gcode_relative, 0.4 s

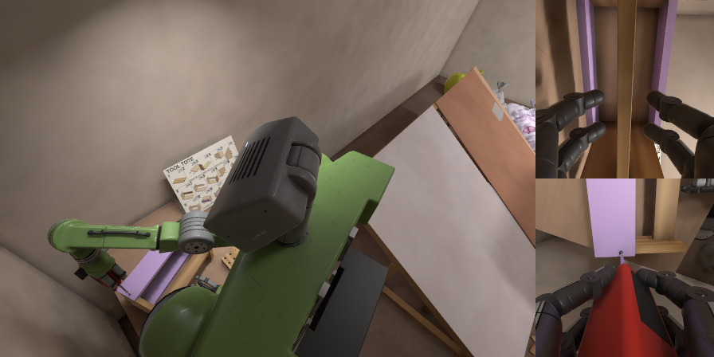R 511 221 328, -4 3 -100, -98 -18 3, 17, tips 23 -15 144, 18 18 146, -18 15 145, -18 -17 145. L 372 41 85, 98 19 0, 0 0 100, 40, tips 19 28 147, 18 -28 146, -18 -28 147, -18 28 147. Base. Camera -54 210 1158, 36 -57 -74, -82 -56 3

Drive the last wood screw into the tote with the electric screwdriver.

T1 G91 G1 X0.1 Y-0.9 Z0.9 A0.0 B0.0 C0.0 S2.3
T2 G91 G1 X10.6 Y1.5 Z-0.1 A0.0 B0.0 C0.0 S40.6
